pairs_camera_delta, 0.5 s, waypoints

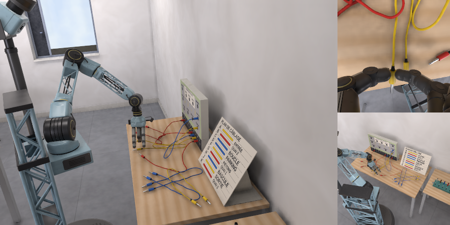R -191 190 1839, 8 97 22, 4 22 -98, 6, tips 0 -18 158, 30 117 163, 0 12 160, -30 116 164. Base. Camera 888, -7 -93 -37

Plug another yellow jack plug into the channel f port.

position x=+0 y=-4 z=-2 rotation rx=-0.2 ry=+0.0 rz=+0.1 grip=-6 thumb thumb_x=+0 thumb_y=+4 thumb_z=-1 middle middle_x=+0 middle_y=-5 middle_z=-2 ring ring_x=+0 ring_y=+0 ring_z=+1
